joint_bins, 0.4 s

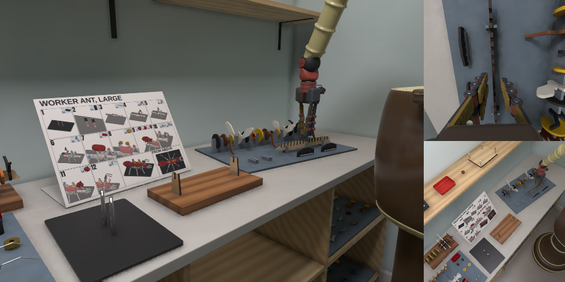R joints -1 25 50 75 0 30 -99, 599 12 89, 0 0 -100, 99 17 0, 26. Torso joints 352. Base. Camera -431 849 338, 90 -36 -23, -37 -93 0

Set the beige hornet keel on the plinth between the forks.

129 130 128 127 128 127 127 50 128 128 128 128
